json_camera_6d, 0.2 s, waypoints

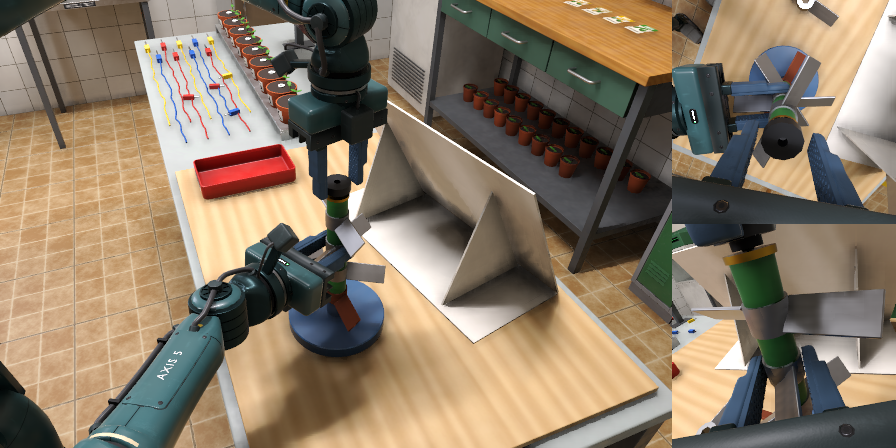R -1 30 732, 62 -35 70, 78 40 -48, 33. L 3 -55 667, -1 78 63, 81 -37 46, 46. Camera 656, 0 -77 -63
{"right": {"position": [-0.001, 0.030, 0.732], "rotation": [0.115, -0.847, -0.519, 0.777, 0.403, -0.485], "gripper": 0.033}, "left": {"position": [0.003, -0.055, 0.667], "rotation": [-0.592, -0.511, 0.624, 0.806, -0.369, 0.462], "gripper": 0.046}}

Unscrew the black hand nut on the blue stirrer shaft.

{"right": {"position": [-0.001, 0.031, 0.732], "rotation": [0.115, -0.847, -0.519, 0.776, 0.403, -0.485], "gripper": 0.000}, "left": {"position": [0.003, -0.054, 0.668], "rotation": [-0.534, -0.535, 0.655, 0.845, -0.333, 0.418], "gripper": 0.046}}
